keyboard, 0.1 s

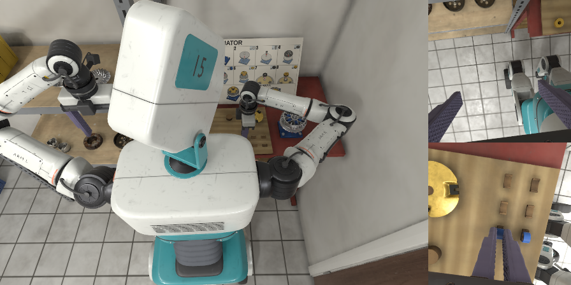R 113 873 618, 0 100 0, 2 0 -100, 11. L -326 581 433, 0 100 0, 100 0 4, 128. Base. Camera 912, -2 83 55, 100 2 0

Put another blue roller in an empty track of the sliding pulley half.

R> d2 r8 w1 x11
